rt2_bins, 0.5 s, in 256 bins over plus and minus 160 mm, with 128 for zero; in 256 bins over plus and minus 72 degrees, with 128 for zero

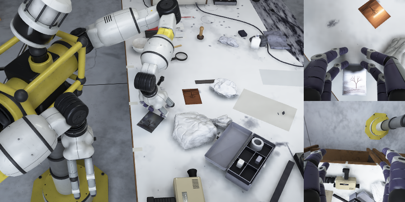R 499 -300 283, 0 0 -100, -62 79 0, 202, tips 29 -117 235, 29 116 235, -29 116 235, -29 -116 235. L 528 335 38, 6 42 -90, 99 -11 1, 46, tips 29 36 234, 29 -36 234, -29 -34 235, -29 37 235. Camera 1038 -827 1413, -30 62 -72, 89 46 3

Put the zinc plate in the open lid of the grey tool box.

0 128 128 128 128 128 128 0 128 128 128 128 128 128 128 128 128 128 128 128 107 88 129 129 128 163 197 128 128 128 128 128 128 128 127 128 128 128 128
